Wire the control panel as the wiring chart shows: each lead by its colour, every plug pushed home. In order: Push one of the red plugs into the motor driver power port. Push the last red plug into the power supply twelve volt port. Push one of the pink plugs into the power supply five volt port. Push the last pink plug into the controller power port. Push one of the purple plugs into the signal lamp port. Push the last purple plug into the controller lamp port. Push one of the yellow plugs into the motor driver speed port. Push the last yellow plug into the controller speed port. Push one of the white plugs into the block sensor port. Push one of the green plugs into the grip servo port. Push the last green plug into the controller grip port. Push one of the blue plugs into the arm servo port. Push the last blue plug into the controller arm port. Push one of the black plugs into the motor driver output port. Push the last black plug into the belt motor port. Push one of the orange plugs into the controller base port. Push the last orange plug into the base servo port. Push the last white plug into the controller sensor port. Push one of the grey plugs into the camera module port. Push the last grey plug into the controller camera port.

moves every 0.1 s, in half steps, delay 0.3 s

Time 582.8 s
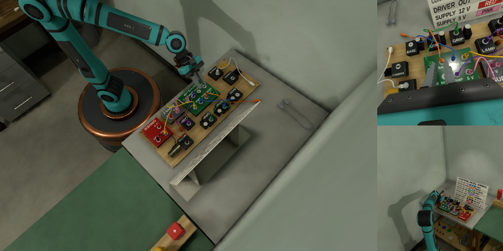C564 R500731414545577454429500430018

hold
R499494501
R497490503
R497484506
R497478506500500500504
R499470507
R499464510501502499497
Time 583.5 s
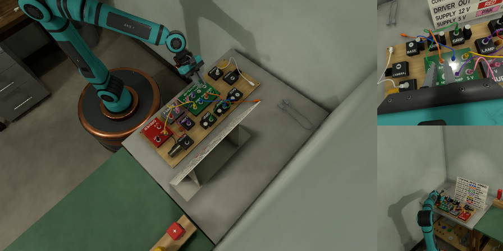C564 R500730414545577454429500430018

R500460511506506497500
R500460511510510496500
R506464511514516494500
R512468511518520492500
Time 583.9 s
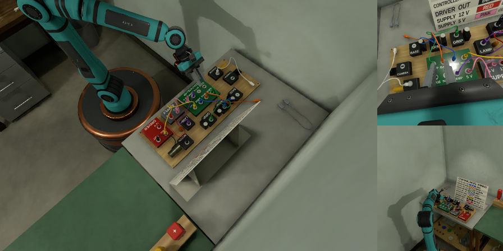C564 R500725415545577455428501430019

R522474509522526490500
R529478506526528488504
R538482506527530488500
R543484507528530487500
